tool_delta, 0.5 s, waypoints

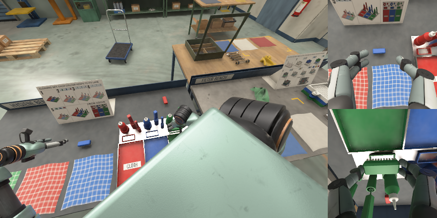R 87 691 309, -3 99 14, -98 0 -18, 75, tips 0 -49 145, 12 44 147, -12 43 146. L -531 539 166, -5 85 53, 100 0 8, 61, tips 0 40 145, 12 -38 146, -12 -39 146. Base. Head -40 56. Camera 788, 0 83 56, 100 0 0

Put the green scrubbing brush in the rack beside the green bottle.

R485502541500500499485t500513499i500491500m500488499 L500499500500500500501t500500500i500500500m500500500 B500500500
